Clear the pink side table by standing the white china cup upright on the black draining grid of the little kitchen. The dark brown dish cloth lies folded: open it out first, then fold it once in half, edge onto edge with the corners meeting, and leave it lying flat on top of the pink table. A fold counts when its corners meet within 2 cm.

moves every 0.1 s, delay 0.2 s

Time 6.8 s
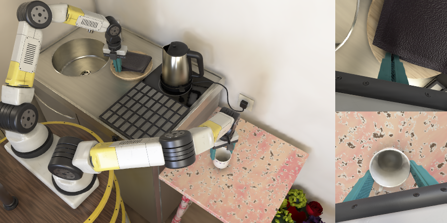C550 R562820454501600500406501466077e510717392 L438795565500600500598500481004e375682522

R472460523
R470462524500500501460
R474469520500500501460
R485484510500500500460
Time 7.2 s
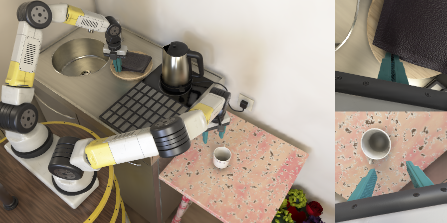C550 R550802463501600500406501466066e504703394 L438795565500600500598500481004e375682522

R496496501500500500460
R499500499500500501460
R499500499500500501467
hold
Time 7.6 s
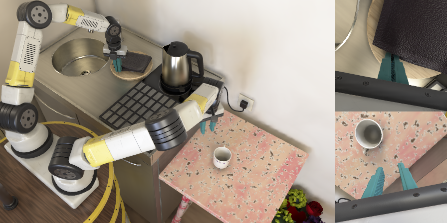C550 R545796467500600500406500466027e501697396 L438795565500600500598500481004e375682522

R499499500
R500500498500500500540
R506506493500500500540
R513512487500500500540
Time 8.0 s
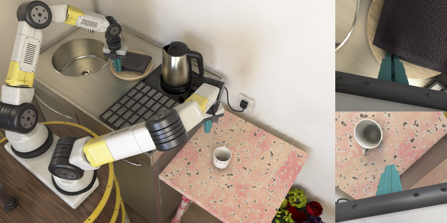C550 R545796467500600500406500466000e502698397 L438795565500600500598500481004e375682522

R516514484500500500540
R517514484500500499540
R516514486500500499540
R516514485500500500540
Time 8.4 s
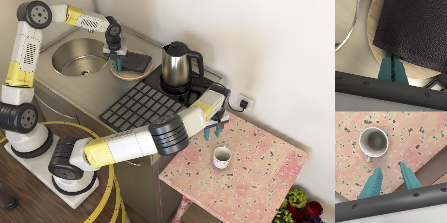C550 R552801461499600499406499466051e503701395 L438795565500600500598500481004e375682522

R517514485500500500529
R515515486e507518495
R513518487
R511522489
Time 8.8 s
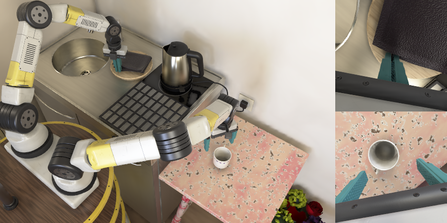C550 R559808455499600499406499466110e506707393 L438795565500600500598500481004e375682522

R507527494
R502531497
R500532499
R499532499e507522503
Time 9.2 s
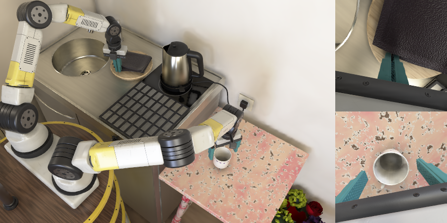C550 R564820451499600499406499466110e509714392 L438795565500600500598500481004e375682522

R498529500
R499524499
R499512500
R499502500
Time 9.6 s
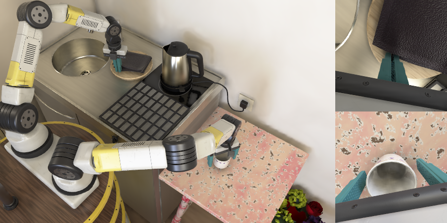C550 R564834451499600499406499466110e512723393 L438795565500600500598500481004e375682522

hold
R499499500500500499460
R499499500500500500460
R499498500500500500460
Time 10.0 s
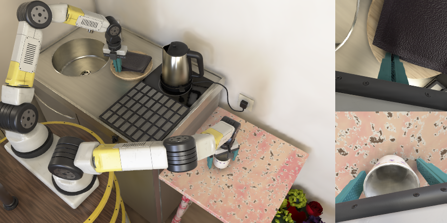C550 R564836451500600499406499466110e512725393 L438795565500600500598500481004e375682522

hold
R499499499500500500460
R499499499500500500460
R499499499500500500490
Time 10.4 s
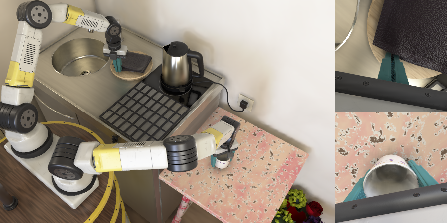C550 R564836451500600499406500466076e512725394 L438795565500600500598500481004e375682522

R499499500500500500490
R499499500500500500490
hold
hold
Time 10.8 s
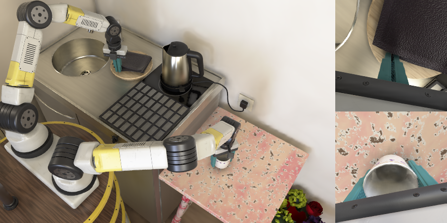C550 R564836451500600499406499466076e512725393 L438795565500600500598500481004e375682522

hold
hold
hold
R496482502
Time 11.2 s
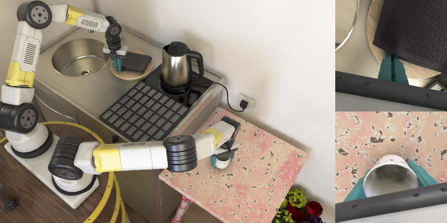C550 R564836451500600499406499466076e512725394 L438795565500600500598500481004e375682522

R492464505
R488453508e492473499
R484451512e491473500
R479453516
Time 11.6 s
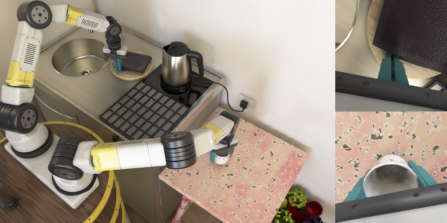C550 R562826453500600499406500466076e511719393 L438795565500600500598500481004e375682522

R475456520
R472459522
R471461523
R470463524e489479510
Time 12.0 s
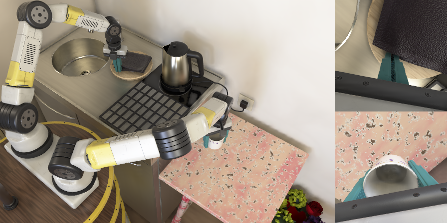C550 R553806460500600499406500466076e505705394 L438795565500600500598500481004e375682522

R469465525e490482511
R466470527e490483514
R463475530e491485517
R461484531e493489520
